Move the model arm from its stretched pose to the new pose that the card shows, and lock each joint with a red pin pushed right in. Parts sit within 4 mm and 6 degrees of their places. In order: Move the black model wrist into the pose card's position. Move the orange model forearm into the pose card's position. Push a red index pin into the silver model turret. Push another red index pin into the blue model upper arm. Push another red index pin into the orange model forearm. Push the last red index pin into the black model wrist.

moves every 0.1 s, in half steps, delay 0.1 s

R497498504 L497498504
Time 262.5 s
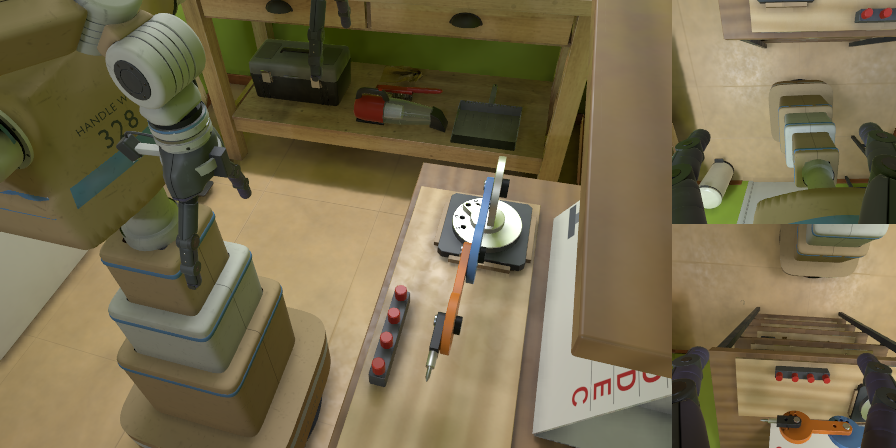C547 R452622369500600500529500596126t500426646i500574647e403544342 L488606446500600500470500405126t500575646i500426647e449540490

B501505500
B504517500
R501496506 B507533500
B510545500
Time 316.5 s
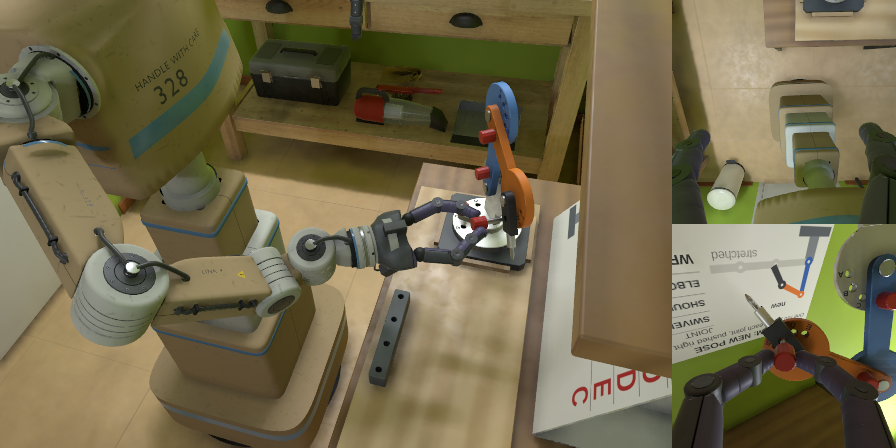C547 R535649388598501519481483597014t500485646i500516647e425622347 L503606472500600500470500405126t500575646i500426647e464540516

R511494504
R506496504i500483493
hold
hold
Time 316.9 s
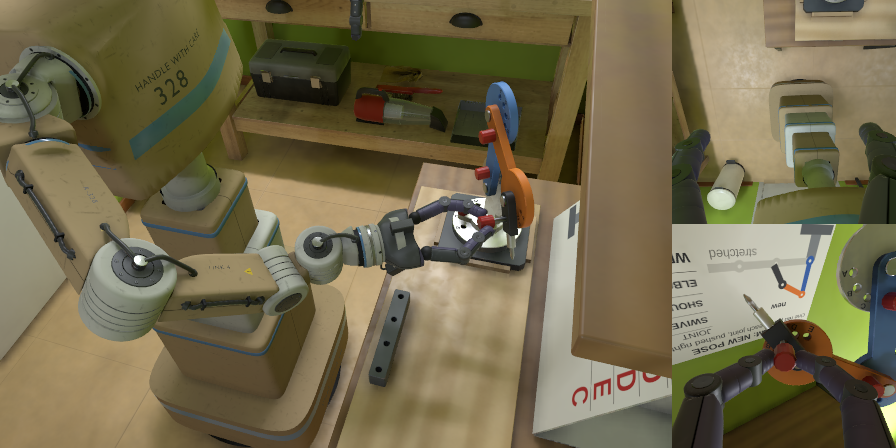C547 R537649388598501519482483597014t500485646i500516647e427621348 L503606472500600500470500405126t500575646i500426647e463541516

hold
R507496505
R517496507
R521496507
R520496508
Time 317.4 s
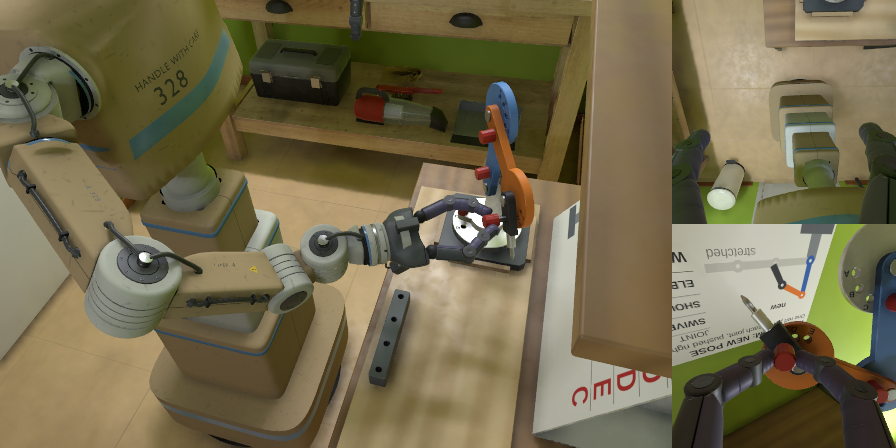C547 R540649389598501519482483597014t500485646i500516647e429621349 L503606472500600500470500405126t500575646i500426647e463541516

R512498507
R507498505
hold
hold
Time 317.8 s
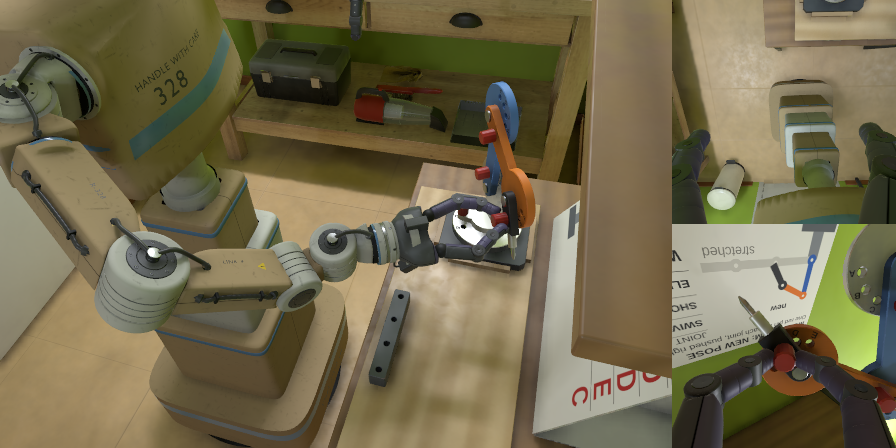C547 R542649389598501519482483597014t500485646i500516647e431622351 L502606472500600500470500405126t500575646i500426647e463541516

R500496504
hold
Rt500508497i500487495
Rt500503499i500496499
R497498504t500499500i500501500
Rt500497500i500503500
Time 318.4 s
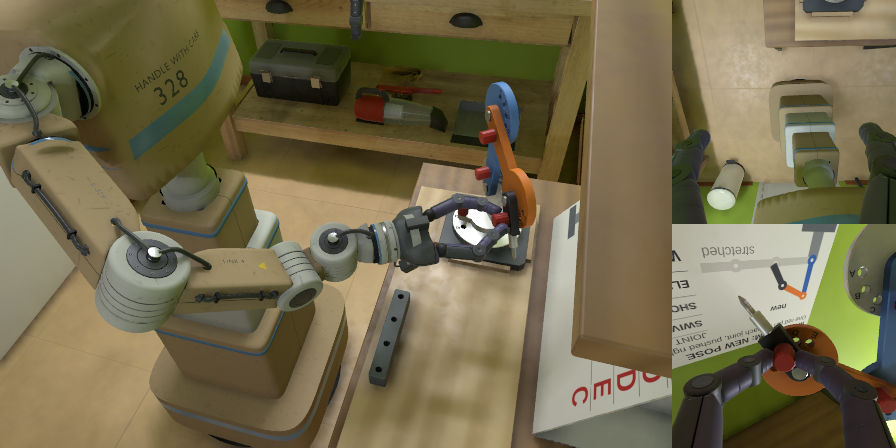C547 R543649389598501519482483597015t500484646i500516647e431622351 L503606472500600500470500405126t500575646i500426647e464541516

Rt500495500i500505500
R497496504t500491500i500509500
Rt500493500
R495496503t500496500i500505500
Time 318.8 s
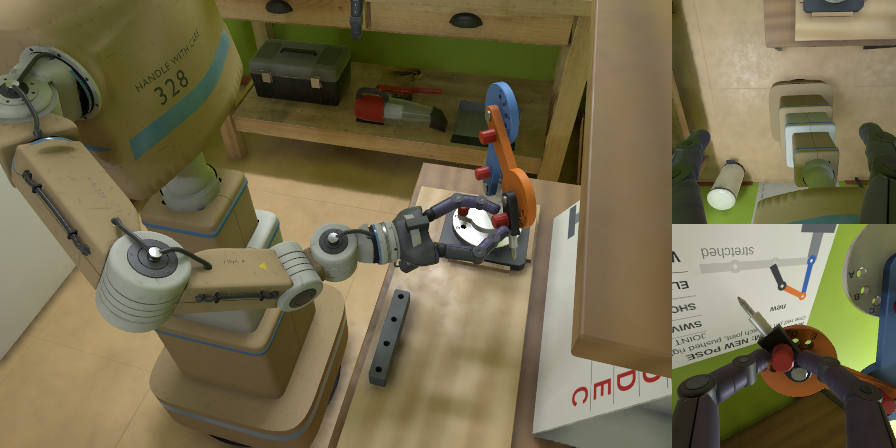C547 R542649390598501519482483597026t500478646i500521647e431622351 L503606472500600500470500405126t500575646i500426647e463541516

R490496503
R478496500
R462496496t500494500i500506500
R446494493t500493500i500507500
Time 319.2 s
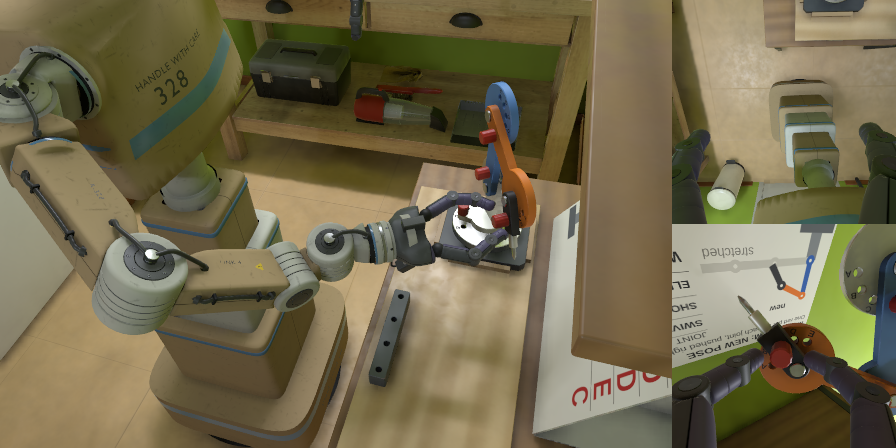C547 R540649389598501519482483597035t500474646i500525647e429622350 L503606472500600500470500405126t500575646i500426647e463541516

R434488496
R422482500
R419476501e453482467
R426476502e458484473
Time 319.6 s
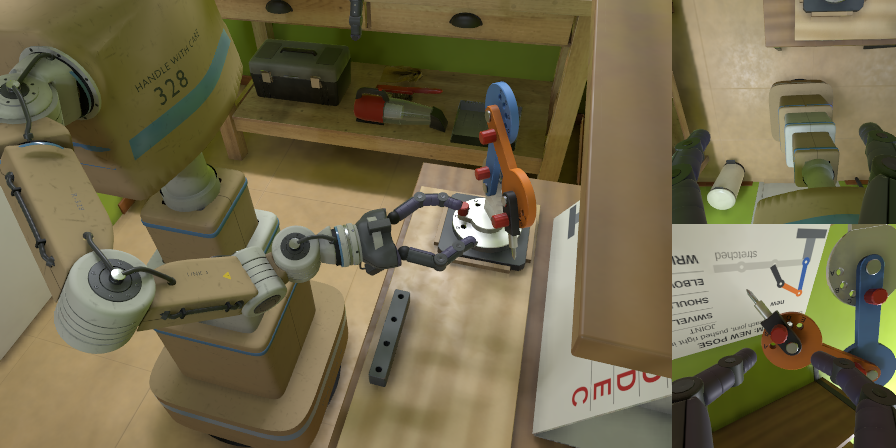C547 R527647388598502519482483597048t500468646i500532647e420621343 L503606472500600500470500405126t500575646i500426647e463541516

R444478505
R471488505
R490494503
hold
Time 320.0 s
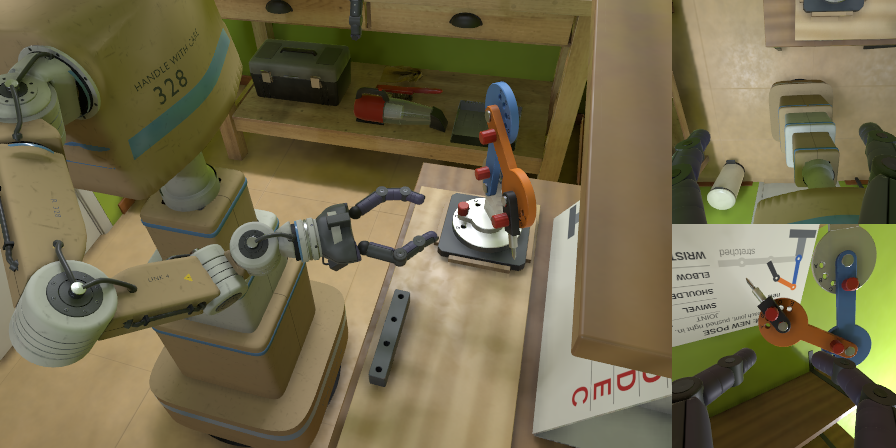C547 R516644388598502519482483597048t500467646i500532647e413618339 L503606472500600500470500405126t500575646i500426647e464540516

hold
hold
hold
hold
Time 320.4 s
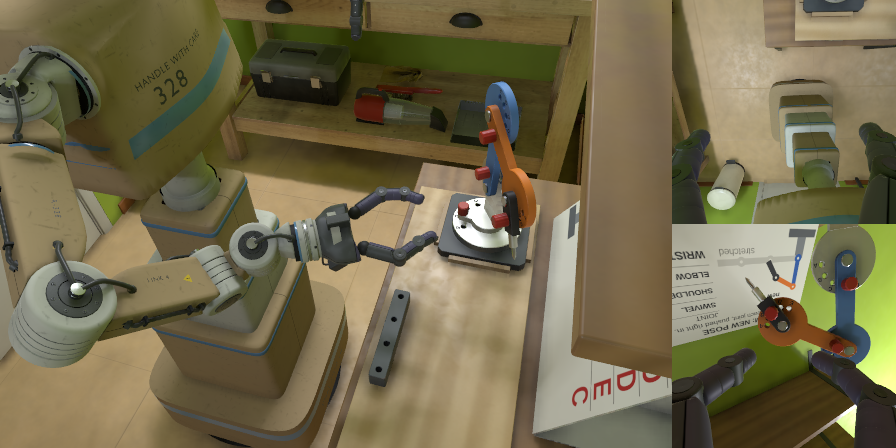C547 R516644388598501519482483597048t500467646i500532647e413618339 L503606472500600500470500405126t500575646i500426647e464540516

hold
hold
hold
hold
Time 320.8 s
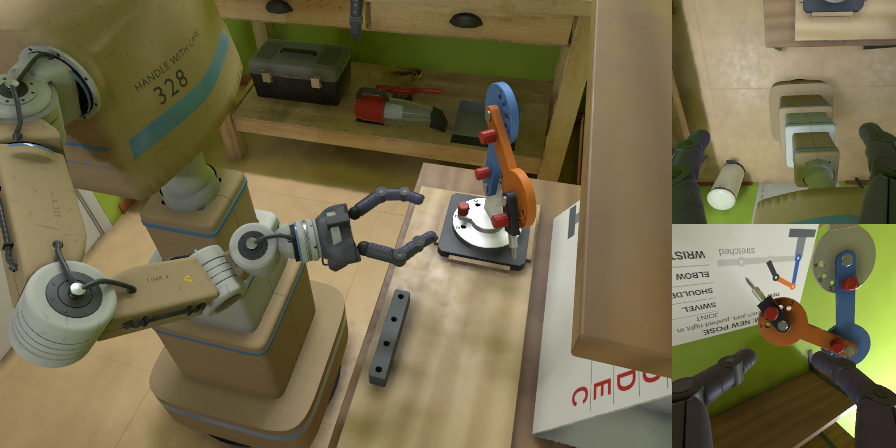C547 R516644388598501519482483597048t500467646i500532647e413618339 L503606472500600500470500405126t500575646i500426647e464540516

done
